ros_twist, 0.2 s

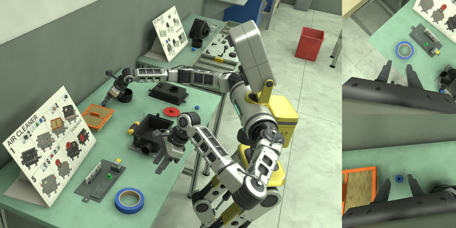R 667 -429 39, 53 -17 -83, -30 -96 0, 46. L 458 270 221, 40 3 -91, 8 -100 0, 39. Base. Camera 605 1194 1075, -15 -82 -56, -99 10 11

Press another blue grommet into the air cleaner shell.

right_twist: {linear: {x: 0.030, y: -0.010, z: -0.050}, angular: {x: 0.01, y: 0.01, z: 0.01}}
right_gripper: {position: 0.046}
left_twist: {linear: {x: 0.000, y: 0.000, z: 0.000}, angular: {x: 0.00, y: 0.00, z: 0.00}}
left_gripper: {position: 0.039}
cmd_vel: {linear: {x: 0.000, y: 0.000}, angular: {z: 0.00}}
